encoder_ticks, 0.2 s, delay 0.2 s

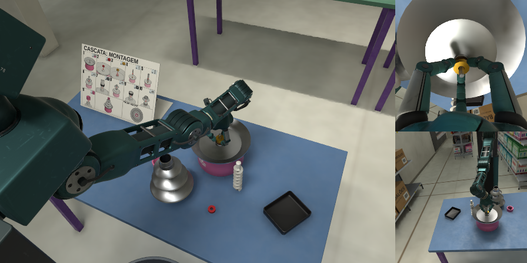R joints 18 56 31 31 -112 54, 588 -110 849, 0 -1 -100, 39 -92 1, 26, tips 0 -21 152, 19 11 152, -18 10 152. Torso joints 659. Camera -119 -413 1781, 57 32 -75, 42 -91 -7
2252,2684,2398,2404,777,2667,26,0,-21,152,19,11,152,-18,10,152,659

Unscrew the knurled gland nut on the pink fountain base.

2252,2678,2415,2412,771,2681,31,0,-25,151,21,13,152,-19,12,152,659
